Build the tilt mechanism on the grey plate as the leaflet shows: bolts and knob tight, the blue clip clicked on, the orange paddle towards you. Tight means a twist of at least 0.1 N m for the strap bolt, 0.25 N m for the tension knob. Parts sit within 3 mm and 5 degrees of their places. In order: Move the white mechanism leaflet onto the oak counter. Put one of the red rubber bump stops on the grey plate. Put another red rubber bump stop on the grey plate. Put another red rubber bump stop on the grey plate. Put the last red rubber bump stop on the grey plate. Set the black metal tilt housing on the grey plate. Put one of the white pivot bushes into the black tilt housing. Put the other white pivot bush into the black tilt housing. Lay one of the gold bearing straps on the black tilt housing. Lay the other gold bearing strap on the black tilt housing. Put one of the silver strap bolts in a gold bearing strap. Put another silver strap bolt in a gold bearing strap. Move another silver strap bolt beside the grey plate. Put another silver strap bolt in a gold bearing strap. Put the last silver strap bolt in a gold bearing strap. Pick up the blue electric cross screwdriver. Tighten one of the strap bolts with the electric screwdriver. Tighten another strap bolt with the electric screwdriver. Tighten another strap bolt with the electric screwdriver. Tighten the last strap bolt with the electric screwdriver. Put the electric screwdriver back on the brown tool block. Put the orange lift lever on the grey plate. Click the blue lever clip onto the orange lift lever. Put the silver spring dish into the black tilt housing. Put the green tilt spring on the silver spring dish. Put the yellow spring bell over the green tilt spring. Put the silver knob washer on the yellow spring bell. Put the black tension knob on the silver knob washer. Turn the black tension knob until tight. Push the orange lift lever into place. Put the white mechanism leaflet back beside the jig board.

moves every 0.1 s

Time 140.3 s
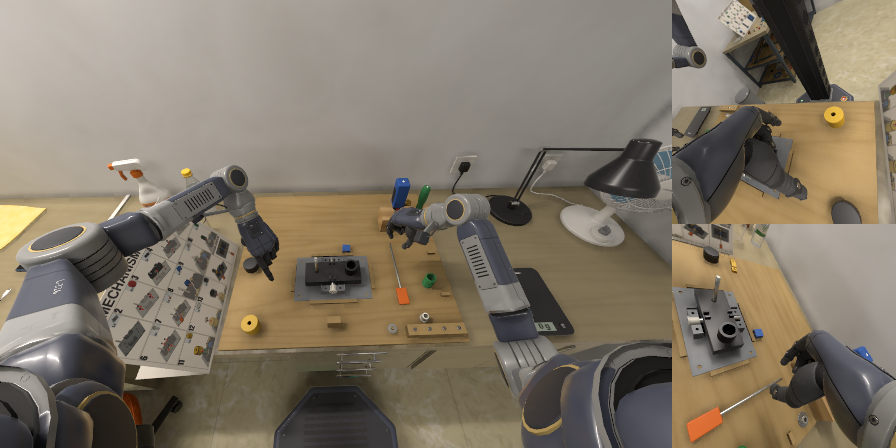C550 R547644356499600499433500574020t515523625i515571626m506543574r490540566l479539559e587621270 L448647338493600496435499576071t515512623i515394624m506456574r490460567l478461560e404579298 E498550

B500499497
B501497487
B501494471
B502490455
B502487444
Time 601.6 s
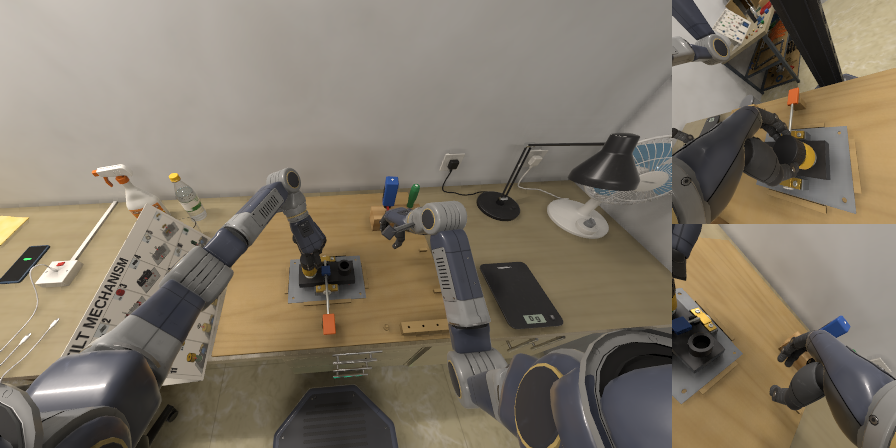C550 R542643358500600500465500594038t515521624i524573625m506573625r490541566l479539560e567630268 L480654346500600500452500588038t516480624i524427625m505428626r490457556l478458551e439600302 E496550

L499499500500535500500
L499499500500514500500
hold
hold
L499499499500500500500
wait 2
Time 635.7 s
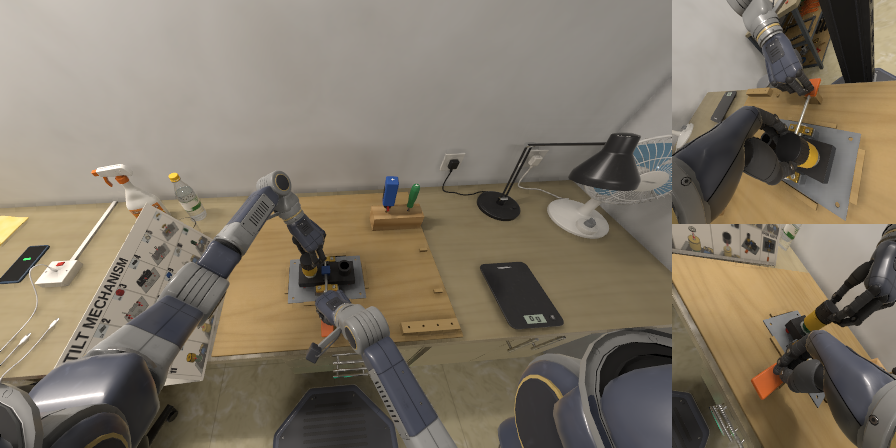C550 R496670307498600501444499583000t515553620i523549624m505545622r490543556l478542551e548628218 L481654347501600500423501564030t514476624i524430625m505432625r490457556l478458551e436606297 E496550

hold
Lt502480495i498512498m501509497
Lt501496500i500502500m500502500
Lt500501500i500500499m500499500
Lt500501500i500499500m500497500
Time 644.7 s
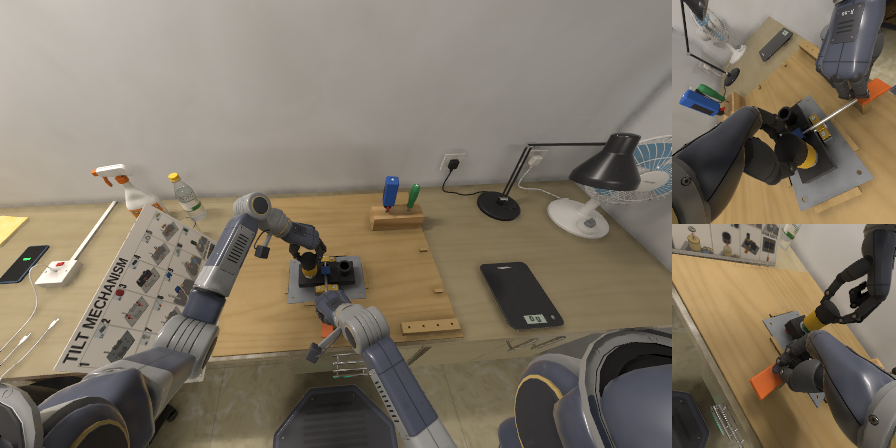C550 R496670307498600501444499583000t516554620i524550624m505545622r490543556l477542551e549628218 L480654347500600500400500494032t513477624i525429625m505431625r490457556l477458551e432621278 E496550

Li498514497
Lm501511496
Ll501500500
hold
hold
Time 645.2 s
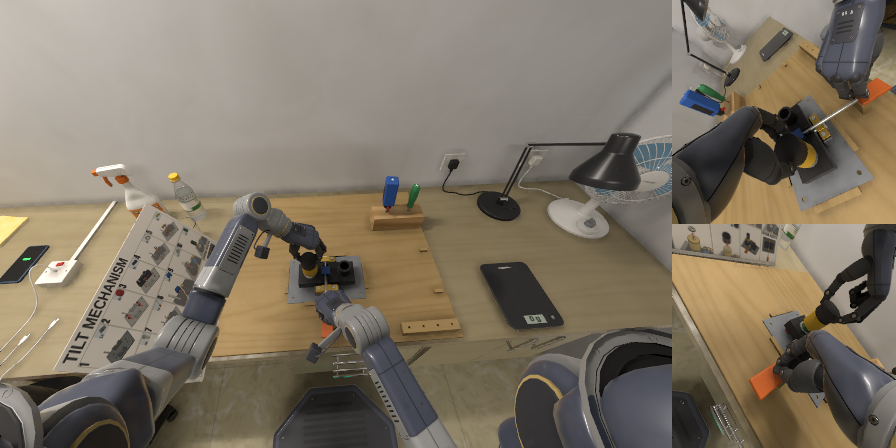C550 R496670307498600501444499583000t516553620i524550624m505545622r490543556l477542551e549628218 L480654346500600500400500494032t513477624i525430626m505431625r490457556l477459551e432621278 E496550

hold
Lm501511497
hold
hold
hold
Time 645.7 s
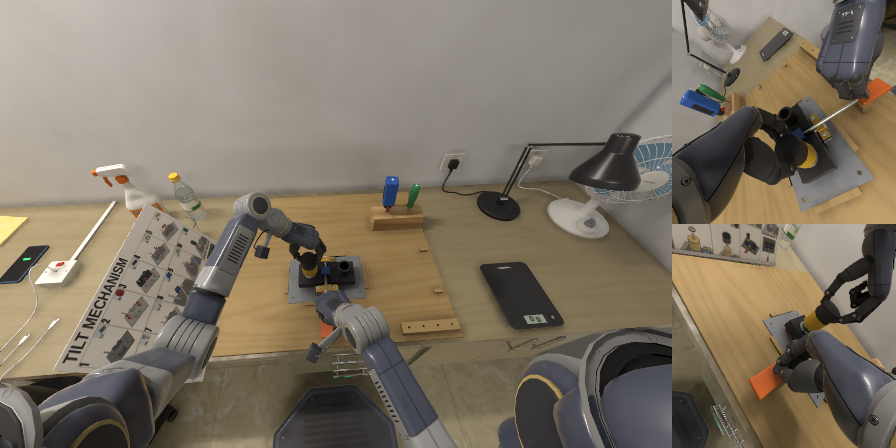C550 R496670307498600501444499583000t516553620i524550624m505545622r490543556l478542551e549628218 L480654346500600500400500494031t513477624i525430626m505431625r490457556l478459551e432621278 E496550

hold
hold
hold
hold
hold
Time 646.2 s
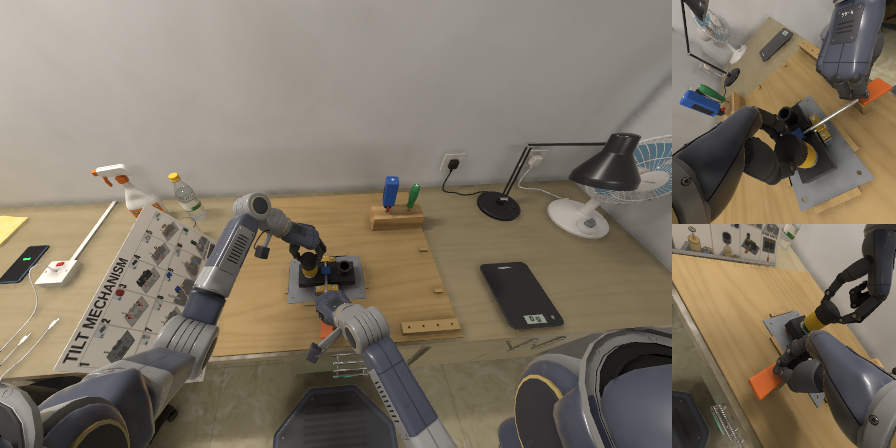C550 R496670307498600501444499583000t516553620i524550624m505545622r490543556l478542551e549628218 L481654346500600500400500494031t513477624i525430626m505431625r490457556l478459551e432621278 E496550

hold
hold
Li498513497
Lt504477494
hold
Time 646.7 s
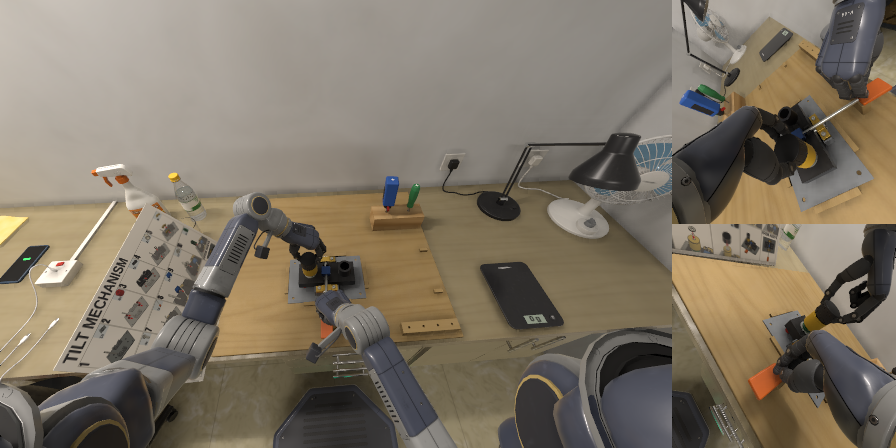C550 R496670307498600501444499583000t515553620i523549624m505545622r490543556l478542551e549628218 L481654346500600500400500494031t513477624i525430626m505431625r490457556l478458551e432621278 E496550

hold
Lm500512496
Li498513497
hold
Lt505476494
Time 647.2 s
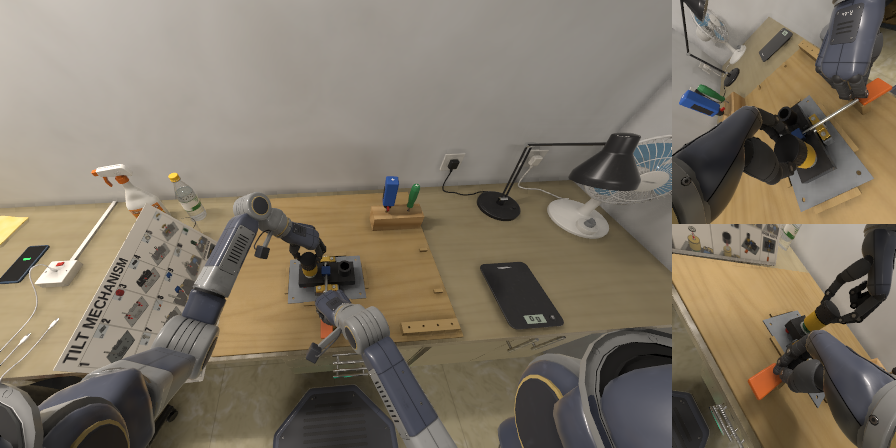C550 R496670307498600501444499583000t516553620i524549624m505545622r490543556l478542551e549628218 L481654346500600500400500494032t512478625i525430626m505431625r490457556l478459551e432621278 E496550

Lt505475493i498514496
Li498514496
Li498514496m501512496
hold
hold
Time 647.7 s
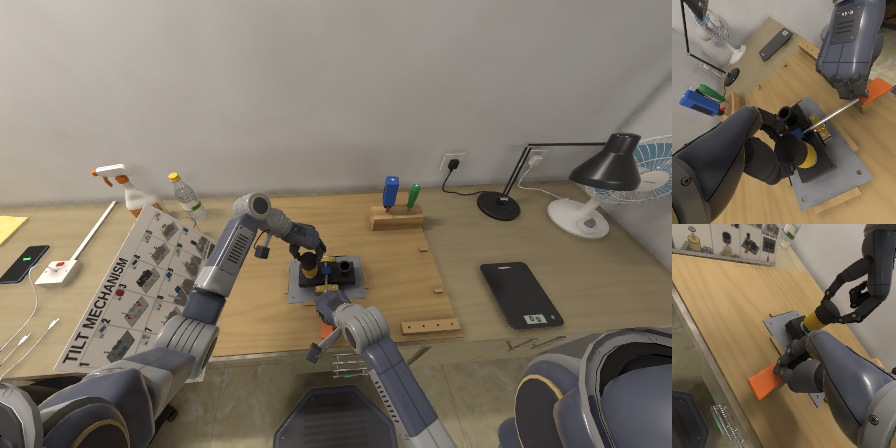C550 R496670307498600501444499583000t515553620i523549624m505545622r490543556l478542551e549628218 L481654346500600500400500494030t512477624i525430626m505432625r490457556l478458551e432621278 E496550

L500500496499503501500
L500500496499507501500
L500500495500509501500
L500500495499510501500
L500500495499509501500
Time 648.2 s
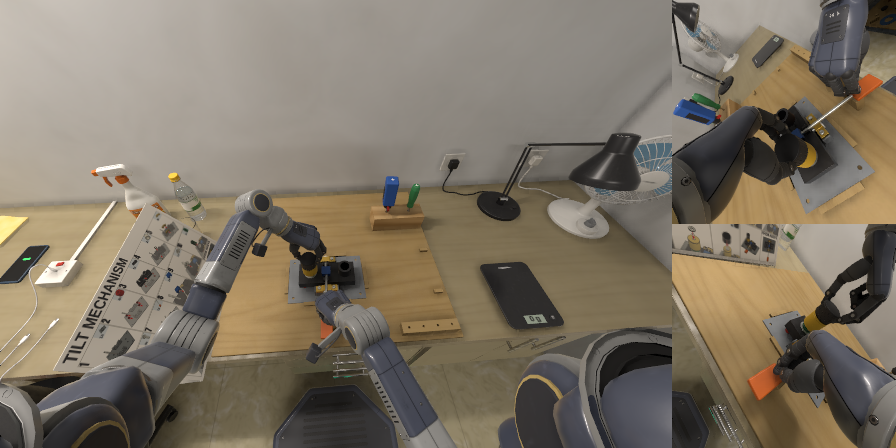C550 R496670307498600501444498583000t515553620i523549624m505545622r490543556l478542551e549628218 L481654346500600500400500505030t514476624i525430626m505432625r490457556l478458551e432619280 E496550

L500500495499508501500
L499500495499506501500
hold
L499500494499502500500
hold
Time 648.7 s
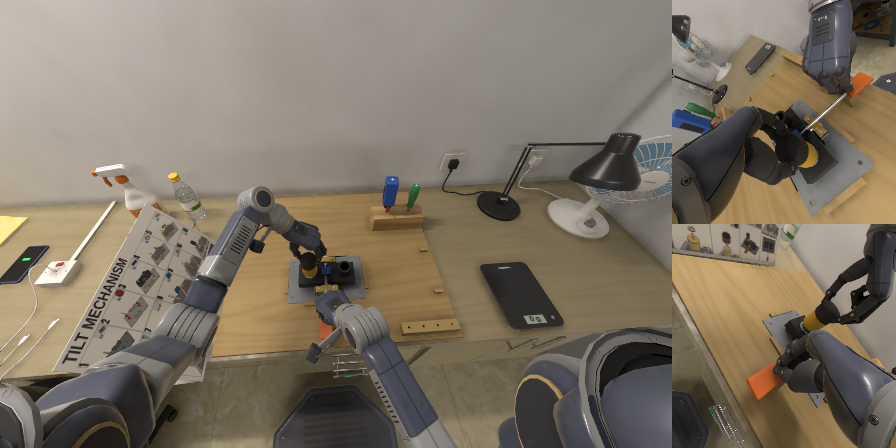C550 R496670307498600501444499583000t515553620i523549624m505545622r490543556l478542551e548628218 L481654346500600501401500513030t514477624i525430626m505433625r490457556l478459551e432618282 E496550

L499501494499501501500
hold
hold
hold
hold
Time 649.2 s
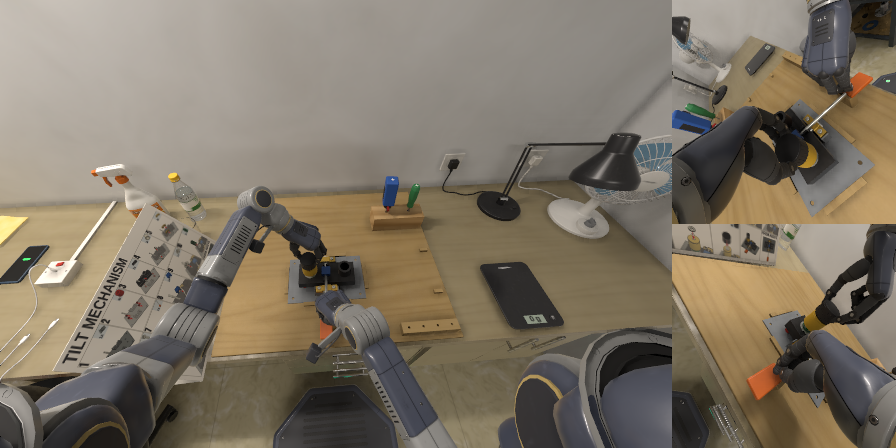C550 R496670307498600501444499583000t515553620i523549624m505545622r490543556l478542551e548628218 L481654346500600501401500514030t514477624i525430626m505433625r490457556l478458551e432618282 E496550

hold
hold
hold
L499500495
hold
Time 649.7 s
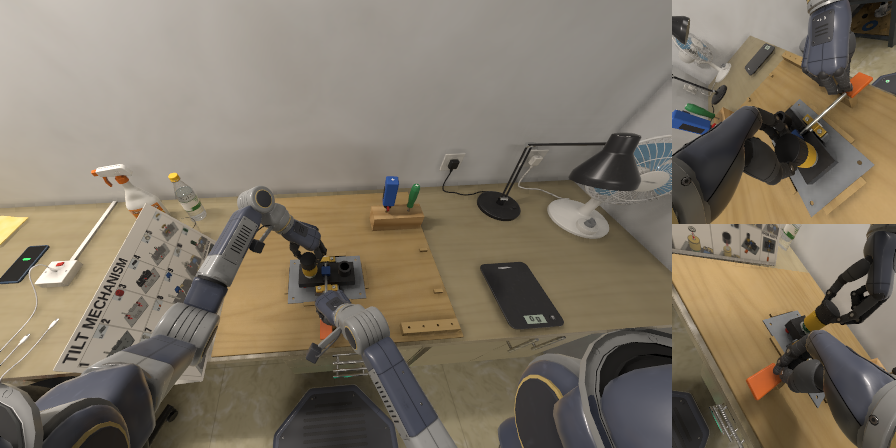C550 R496670307498600501444499583000t515553620i523549624m505545622r490543556l478542551e549628218 L481654346500600501401500514030t514477624i525430626m505433625r490457556l478458551e432618282 E496550

hold
hold
hold
hold
hold
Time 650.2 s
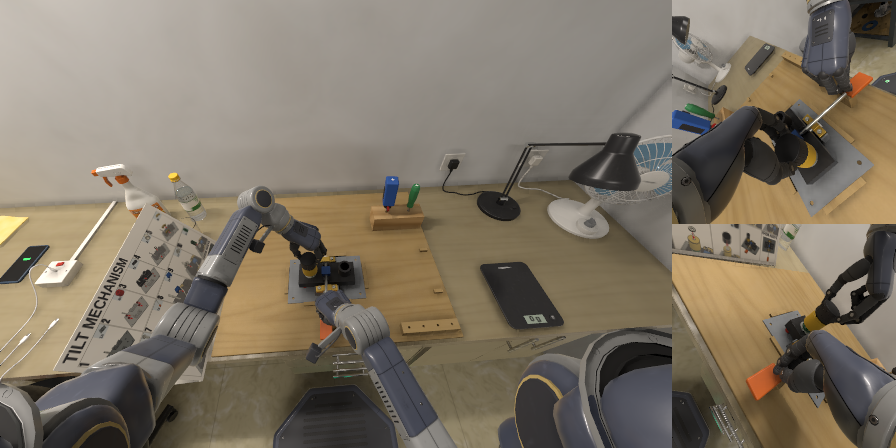C550 R496670307498600501444499583000t515553620i523549624m505545622r490543556l478542551e549628218 L481654346500600501401500514030t514477624i525430626m505432625r490457556l478458551e432618283 E496550

hold
hold
hold
hold
hold
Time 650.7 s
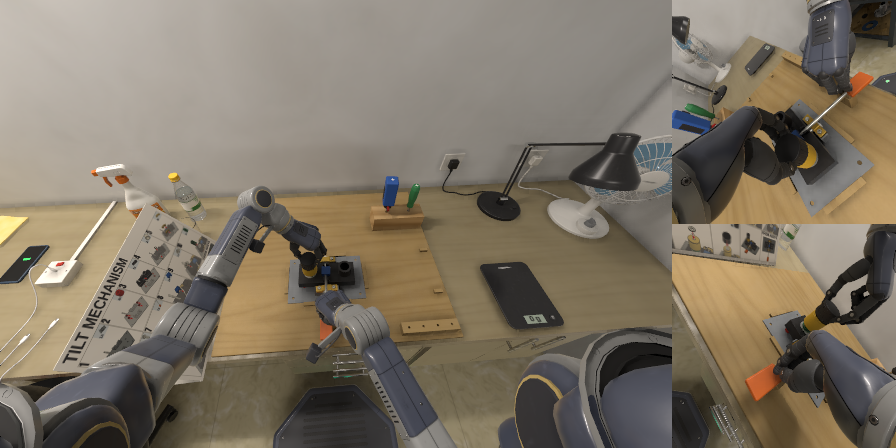C550 R496670307498600501444499583000t515553620i523549624m505545622r490543556l478542551e549628218 L481654346500600501401500514030t513477624i525430626m505432625r490457556l478458551e432618283 E496550

hold
hold
hold
hold
hold
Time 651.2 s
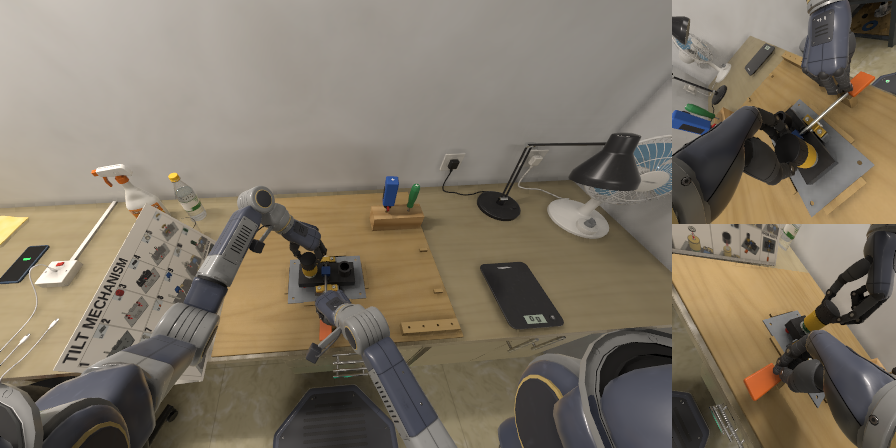C550 R496670307498600501444499583000t516553620i523549624m505545622r490543556l478542551e549628218 L481654346500600501401500514030t513477624i525431626m505432625r490457556l478458551e432618283 E496550

hold
hold
hold
hold
hold
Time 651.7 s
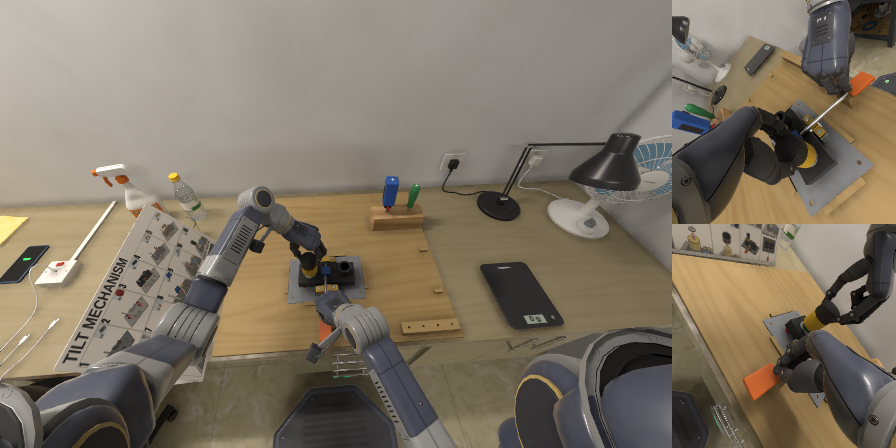C550 R496670307498600501444499583000t515553620i523549624m505545622r490543556l478542551e549628218 L481654346500600500401500514030t513477624i525431626m505432626r490457556l478458551e432618283 E496550

hold
hold
hold
hold
hold
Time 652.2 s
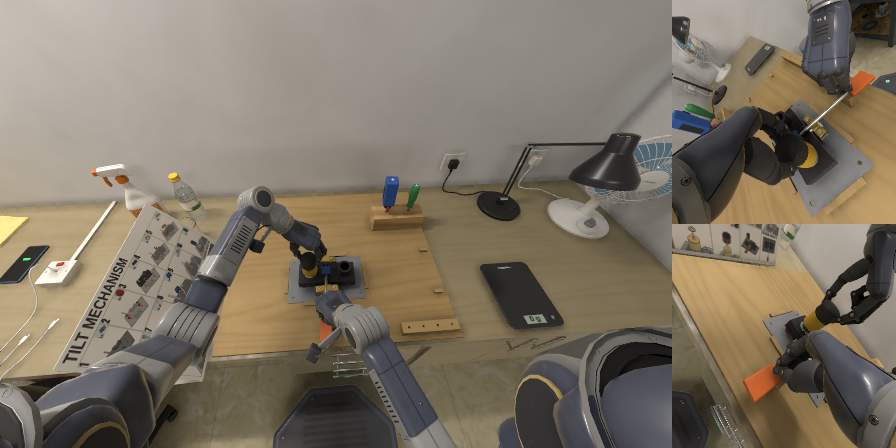C550 R496670307498600501444499583000t515553620i523549624m505545622r490543556l478542551e549628218 L481654346500600501401500514030t513477624i525430626m505432625r490457556l478458551e432618283 E496550

hold
hold
L500499498500500500500
hold
hold
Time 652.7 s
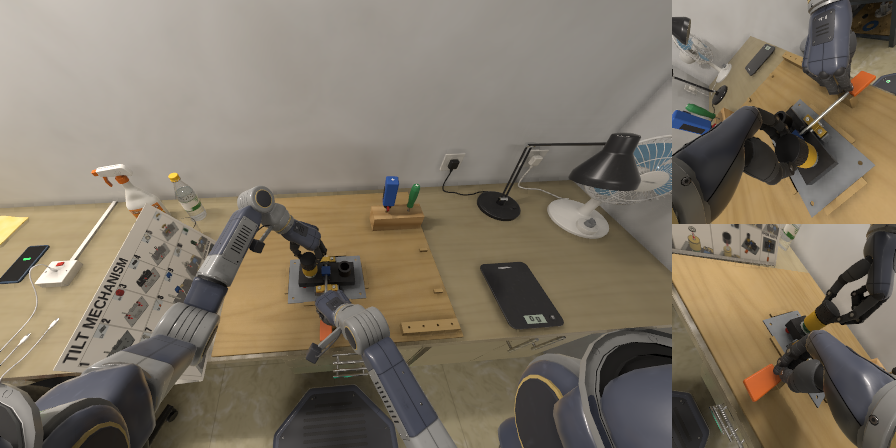C550 R496670307498600501444498583000t515553620i523549624m505545622r490543556l478542551e549628218 L481654347500600501401500513030t513477624i525431626m505433625r490457556l478458551e432618283 E496550

hold
L500499499500500500500
hold
hold
hold
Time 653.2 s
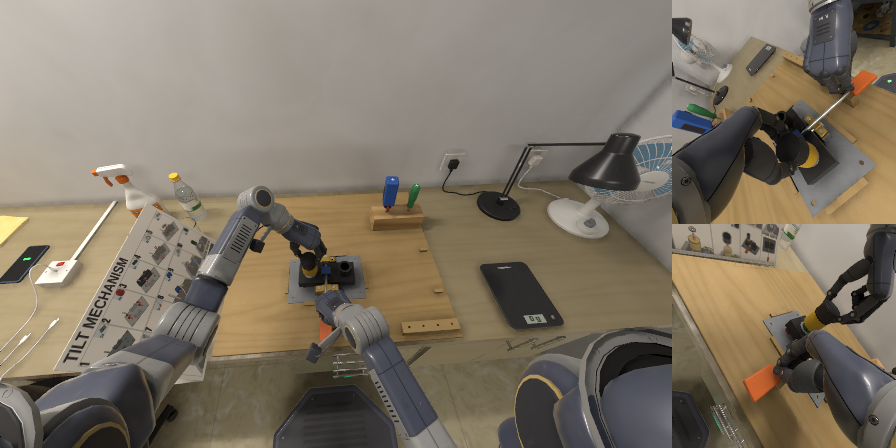C550 R496670307498600501444499583000t515553620i523549624m505545622r490543556l478542551e549628218 L481654347501600501401501514029t513476624i525431626m505433625r490457556l478458551e432618283 E496550

hold
Lt503484497i498510498m500506498
Lt501496500i499502500m500500499r500501501l500501501
Lt501501500i500499500m500496500r500501502l500501502
Lt501504500i500497500m500494500r500501502
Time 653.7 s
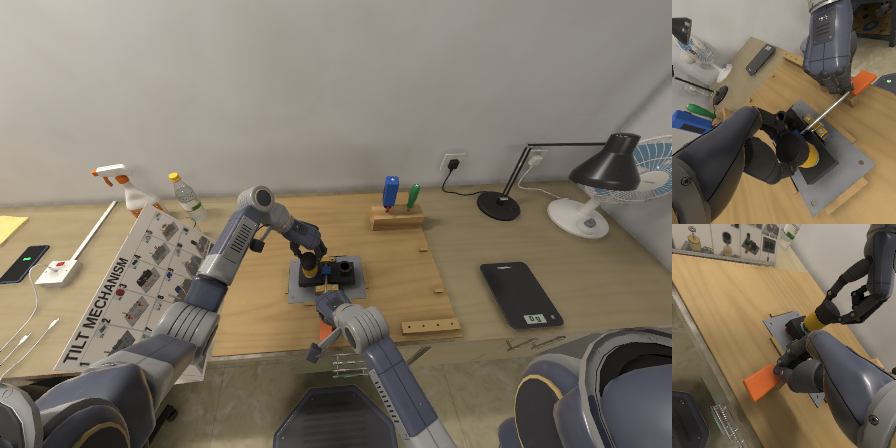C550 R496670307498600501444499583000t515553620i523549624m506545622r490543556l478542551e549628218 L481654347501600501401500514032t513478625i525429626m505432625r490458557l478459552e432618283 E496550

Lt501507499i500493499m501491500r500501503l501501503
Lt502514499i499487499m501486500r500501505l501501504
Lt501510500i499490500m501489500r500501506l501501505
Lt501505500r500501505l500501504
Lr500501503l500500503
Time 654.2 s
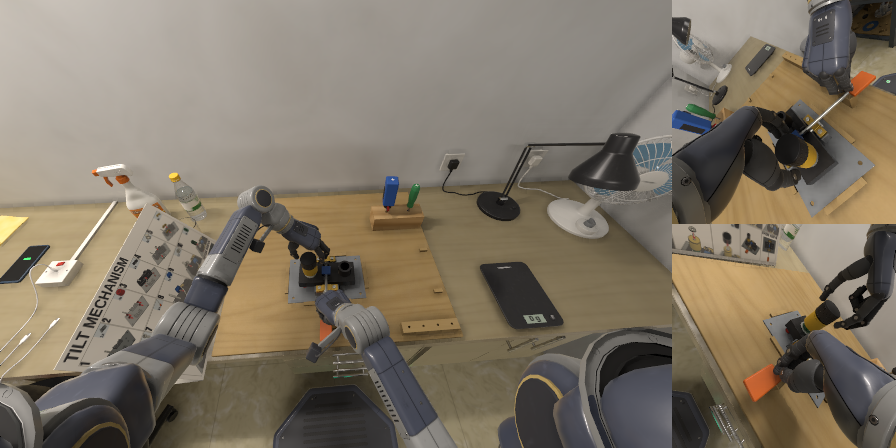C550 R496670308498600501444499583000t515553620i523549624m506545622r490543556l478542551e549628219 L481654347500600501401500514059t514490624i524416626m506417625r490459564l479461558e432618283 E496550

Lr500500502
Lr500500501
Lr500500501
hold
hold
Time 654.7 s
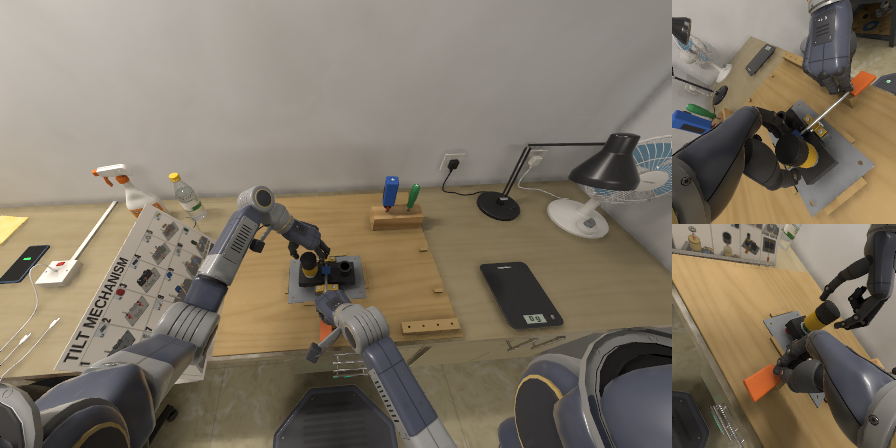C550 R496670308498600501444499583000t515553620i523549624m506545622r490543556l478542551e549628219 L481654347500600501401500514058t515490624i524416626m506416625r490460566l479461559e432618283 E496550

hold
hold
hold
R500496499 L500492497499500501500
R500493499 L499484495
